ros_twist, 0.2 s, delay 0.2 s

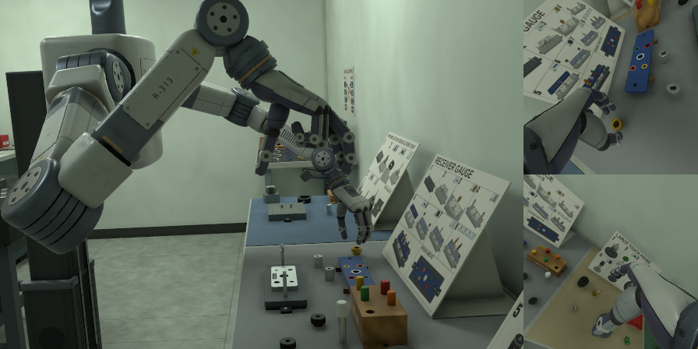R 432 -442 355, 0 0 -100, 100 0 0, 96, tips 15 -12 123, 23 106 124, 6 106 125, -10 40 66, -21 39 59. L 591 234 51, 0 0 -100, -64 77 0, 43, tips 15 -18 124, 24 -75 125, 6 -76 125, -10 -40 66, -22 -39 59. Base. Camera 394 -1227 475, -3 99 -16, 100 2 -5

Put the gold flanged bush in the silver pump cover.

right_twist: {linear: {x: 0.000, y: 0.000, z: 0.000}, angular: {x: 0.00, y: 0.00, z: 0.00}}
right_gripper: {position: 0.096}
right_thumb: {thumb_x: 0.000, thumb_y: 0.000, thumb_z: 0.000}
right_index: {index_x: 0.000, index_y: 0.000, index_z: 0.000}
right_middle: {middle_x: 0.000, middle_y: 0.000, middle_z: 0.000}
right_ring: {ring_x: 0.000, ring_y: 0.000, ring_z: 0.000}
right_little: {little_x: 0.000, little_y: 0.000, little_z: 0.000}
left_twist: {linear: {x: 0.029, y: 0.025, z: -0.027}, angular: {x: 0.00, y: 0.00, z: 0.00}}
left_gripper: {position: 0.043}
left_thumb: {thumb_x: 0.000, thumb_y: 0.000, thumb_z: 0.000}
left_index: {index_x: 0.000, index_y: 0.000, index_z: 0.000}
left_middle: {middle_x: 0.000, middle_y: 0.000, middle_z: 0.000}
left_ring: {ring_x: 0.000, ring_y: 0.000, ring_z: 0.000}
left_little: {little_x: 0.000, little_y: 0.000, little_z: 0.000}
cmd_vel: {linear: {x: 0.000, y: 0.000}, angular: {z: 0.00}}
